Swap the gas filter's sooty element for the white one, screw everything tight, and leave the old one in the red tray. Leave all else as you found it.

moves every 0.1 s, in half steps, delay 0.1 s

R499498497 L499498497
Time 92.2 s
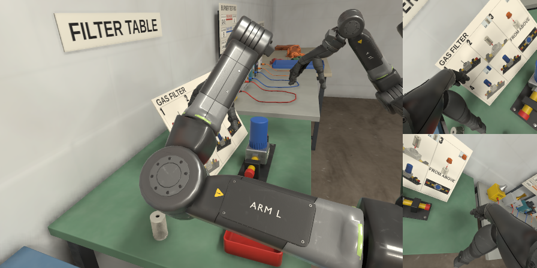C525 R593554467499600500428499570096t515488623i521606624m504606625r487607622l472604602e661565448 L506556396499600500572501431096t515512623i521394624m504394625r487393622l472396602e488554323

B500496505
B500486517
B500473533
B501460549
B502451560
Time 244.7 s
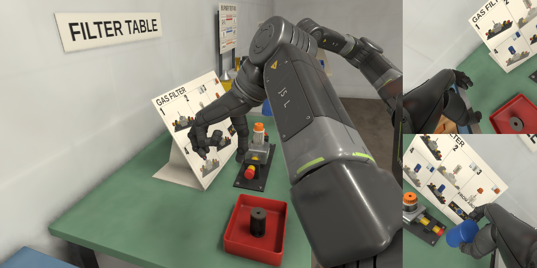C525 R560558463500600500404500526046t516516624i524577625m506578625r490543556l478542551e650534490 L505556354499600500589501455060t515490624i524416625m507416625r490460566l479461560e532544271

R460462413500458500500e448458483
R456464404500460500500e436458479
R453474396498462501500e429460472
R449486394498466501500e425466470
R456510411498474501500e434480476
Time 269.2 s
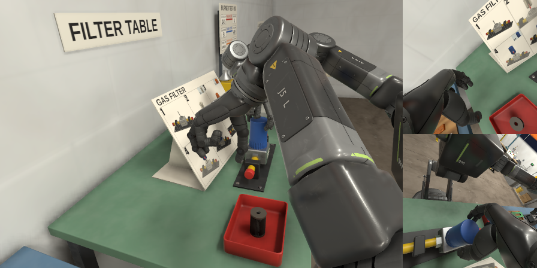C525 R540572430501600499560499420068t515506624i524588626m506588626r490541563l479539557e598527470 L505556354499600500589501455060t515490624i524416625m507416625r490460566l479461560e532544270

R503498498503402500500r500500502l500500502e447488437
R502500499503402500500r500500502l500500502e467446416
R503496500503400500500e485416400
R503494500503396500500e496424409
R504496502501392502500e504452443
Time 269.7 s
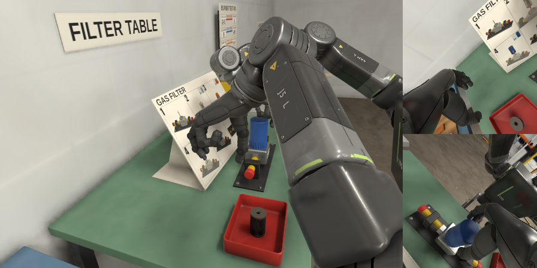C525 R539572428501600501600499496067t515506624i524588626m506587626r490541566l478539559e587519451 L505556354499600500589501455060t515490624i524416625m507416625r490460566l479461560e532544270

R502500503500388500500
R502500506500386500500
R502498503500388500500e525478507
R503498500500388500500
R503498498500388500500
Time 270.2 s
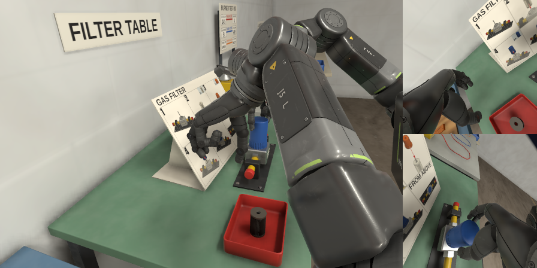C525 R539572427500600501558499581067t515506624i524588626m506587626r490541566l478539560e590510445 L505556354499600500589501455060t515490624i524416625m507416625r490460566l479461560e532544271

R502498499500388500500e547486545
R503496500500388500500
R503496500500388500500
R503498500498388501500e563518578
R503498500498388501500
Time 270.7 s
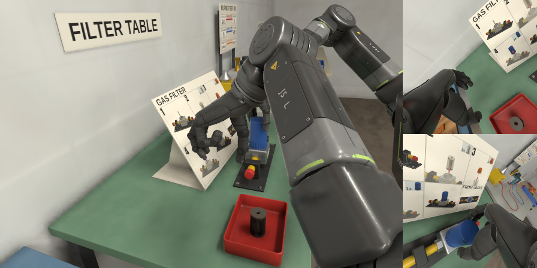C525 R541572425500600500463499593067t515506624i524588626m506587626r490541566l478539560e602508457 L505556354499600500589501455060t515490624i524416625m507416625r490460566l479461560e532544271

R506498501498388501500
R506500501500388500500e569556583
R504500502500388500500
R503500500498390501500
R503500500497392500500
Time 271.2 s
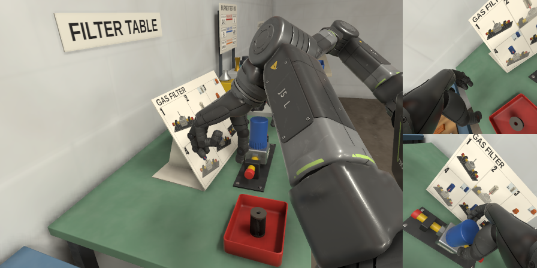C525 R543572426500600500402500521067t515506624i524588626m506587626r490541566l478539560e619519478 L505556354499600500589501455060t515490624i524416625m507416625r490460566l479461560e532545270

R501498502497398500500e520574542
R501498502498408501500e496584532
R501500502498440501500
R501500502
R502496499
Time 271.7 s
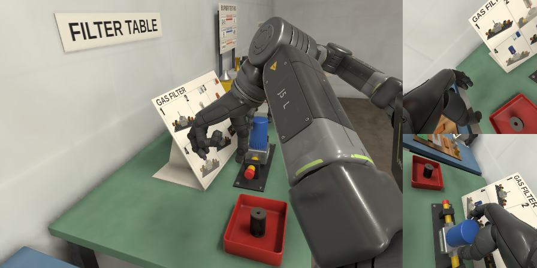C525 R544572428499600499413499451067t515506624i524588626m506587626r490541566l478539560e623538488 L505556354499600500589501455060t515490624i524416625m507416625r490460566l479461560e532545271

hold
hold
hold
hold
R502500499
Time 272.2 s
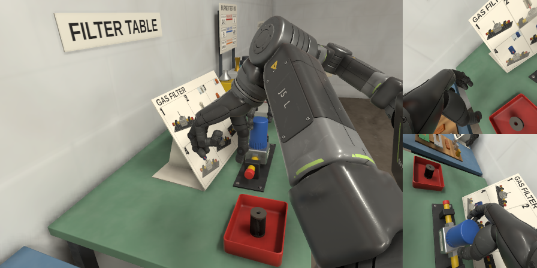C525 R544572428500600499413499451067t515506624i524588626m506587626r490541566l478539560e623538488 L505556354499600500589501455060t515490624i524416625m507416625r490460566l479461560e532545271

hold
R503500500500498500500
hold
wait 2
R502496499500502500500t500505500i500496500m500495500
hold
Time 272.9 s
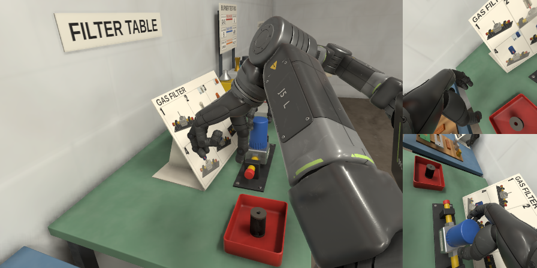C525 R544573428500600499413499450067t515506624i524588626m506587626r490541566l478539560e623538488 L505556354499600500589501455060t515490624i524416625m507416625r490460566l479461560e532545271

R502496499500502500500i500496500m500495500
R502498499t500504500i500496500m501495500
R502498499500502500500t500504500i500496500m501495500
R502500499500504500500t500504500i500495500m500495500
R502500499500506500500t500504500i500495500m500500499
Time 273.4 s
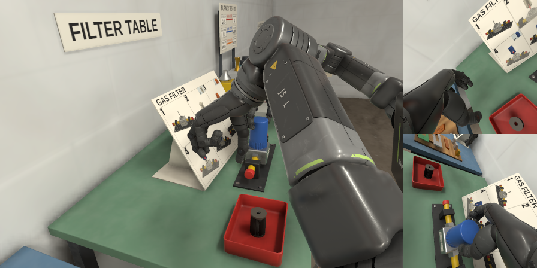C525 R543572428500600499413499451053t515512624i524582626m507580626r490541566l478539560e622538488 L505556354499600500589501455060t515490624i524416625m507416625r490460566l479461560e532545271

R502498499500510500500t500499500i500495500
R503498500500522500500i500499500m500499500
R503498500500538500500t502516498i499493499m500491499r500500499l501500499
R503498500500566500500t503532493i498485497m499483496r500500497l501500497
R502498499500588500500t504542487i497478495m499478493
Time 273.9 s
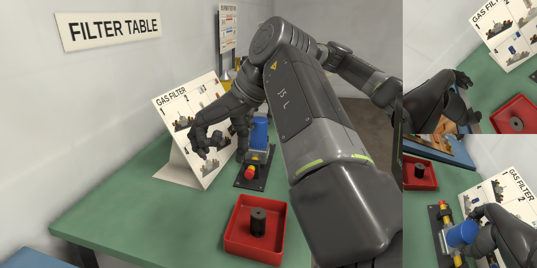C525 R543572427500600499406500466050t515514624i524578626m507579625r490541566l479539559e623536487 L505556354499600500589501455060t515490624i524416625m507416625r490460566l479461560e532545271

R502498499500602500500r500500497l501500497
R503498500500604500500t503541486i497476494m500476492r500500497l501500497e450434447
R503496500500604500500
R503496500502604499500t503541486r500500497l500500498
R503496500502604499500r500500497l500500498
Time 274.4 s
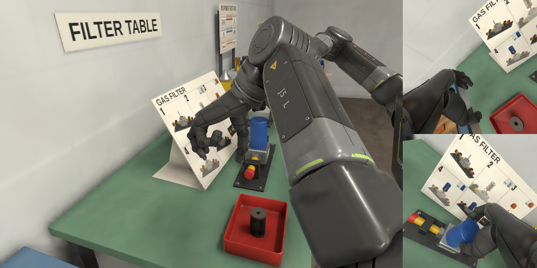C525 R542573426499600499412500547046t515517624i524577625m507578625r490540561l479539555e614522477 L505556354499600500589501455060t515490624i524416625m507416625r490460566l479461560e532544271

R504498499500604500500e437456422
R504498499500602500500e452444412
R503496500502604499500r500501498l500501499e460442403
R506496501502606499500e463452404
R507498500500598500500t508541486i497478495l500501499e466472421
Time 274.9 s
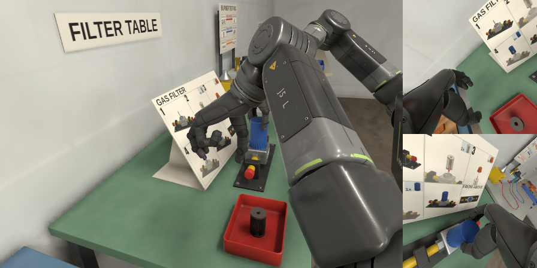C525 R540573425499600501492499600046t510517624i525576625m508579625r490541558l479540552e598507452 L505556354499600500589501455060t515490624i524416625m507416625r490460566l479461560e532545270

R507496500500564500500t511541486m497475492r499501499l500501499
Rt518541486i495480495m496473491
R513496498t524541487r499501499l500501499
R513496498497506500500t526541486r500502499
hold
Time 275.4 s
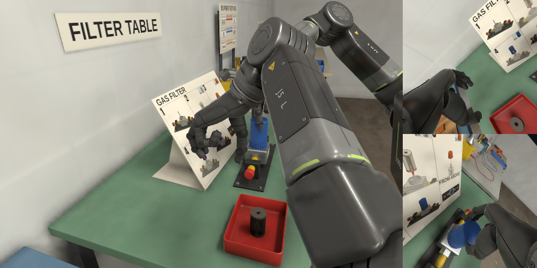C525 R538573426499600502527498596043t501518623i528573625m509580626r490542556l478541551e595506446 L505556354499600500589501455060t515490624i524416625m507416625r490460566l479461560e532544270

Rt526542485i492480494m496473491
Rt515522497i496490498m498486497r500499500
R512496499t499500500i500499500m501500500
R512496499497504500500t499499500i500501500m502501500
Rt499499500i499501500m501502500
